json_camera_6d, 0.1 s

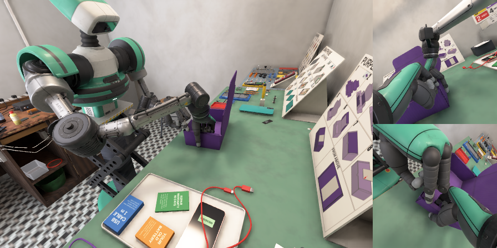R 51 70 642, 1 96 30, 31 -28 91, 3, tips 15 32 124, 17 55 124, 7 44 68, -10 42 61, -21 41 55. L -2 18 631, 62 78 -6, -61 53 59, 0, tips 21 -44 81, 16 -53 126, 6 -43 75, -10 -40 67, -22 -38 60. Base. Camera 395, -8 -87 -49
{"right": {"position": [0.051, 0.070, 0.642], "rotation": [-0.951, -0.082, 0.299, 0.309, -0.284, 0.908], "gripper": 0.003, "thumb": [0.015, 0.032, 0.124], "index": [0.017, 0.055, 0.124], "middle": [0.007, 0.044, 0.068], "ring": [-0.010, 0.042, 0.061], "little": [-0.021, 0.041, 0.055]}, "left": {"position": [-0.002, 0.018, 0.631], "rotation": [-0.488, 0.330, -0.808, -0.612, 0.530, 0.587], "gripper": 0.000, "thumb": [0.021, -0.044, 0.081], "index": [0.016, -0.053, 0.126], "middle": [0.006, -0.043, 0.075], "ring": [-0.010, -0.040, 0.067], "little": [-0.022, -0.038, 0.060]}, "base": [0.000, 0.000, 0.000]}

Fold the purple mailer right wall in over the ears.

{"right": {"position": [0.052, 0.071, 0.642], "rotation": [-0.950, -0.084, 0.300, 0.311, -0.288, 0.906], "gripper": 0.000, "thumb": [0.014, 0.036, 0.123], "index": [0.016, 0.057, 0.124], "middle": [0.007, 0.044, 0.068], "ring": [-0.010, 0.042, 0.061], "little": [-0.021, 0.041, 0.055]}, "left": {"position": [0.002, 0.029, 0.637], "rotation": [-0.484, 0.337, -0.808, -0.621, 0.519, 0.588], "gripper": 0.000, "thumb": [0.021, -0.044, 0.081], "index": [0.017, -0.046, 0.124], "middle": [0.006, -0.043, 0.075], "ring": [-0.010, -0.040, 0.066], "little": [-0.022, -0.038, 0.060]}, "base": [0.000, 0.000, 0.000]}
